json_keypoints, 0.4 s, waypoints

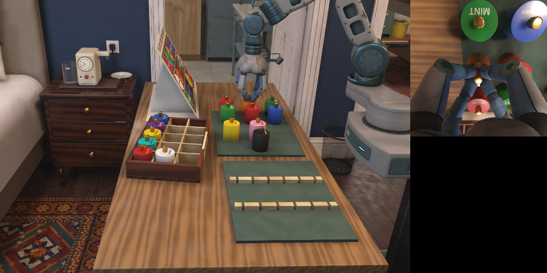R 445 -292 84, 0 0 -100, 71 70 0, 17, tips 0 -18 156, 17 0 155, 0 17 156, -17 0 156. Base. Camera 684 1111 585, -5 -90 -43, -100 4 2
{"arm": {"points": [444.3, -291.9, 203.7, 431.6, -304.8, 83.6, 457.6, -279.1, 83.7], "thumb": [0.0, -18.4, 156.1], "index": [16.9, 0.0, 155.5], "middle": [0.0, 17.2, 155.6], "ring": [-17.2, 0.0, 156.0]}, "base": [0.0, 0.0, 0.000]}

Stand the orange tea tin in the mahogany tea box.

{"arm": {"points": [444.3, -291.9, 203.6, 437.5, -299.0, 83.6, 451.7, -284.9, 83.7], "thumb": [0.0, -9.6, 151.5], "index": [3.7, 0.0, 148.5], "middle": [0.0, 3.0, 148.7], "ring": [-2.5, 0.0, 147.9]}}
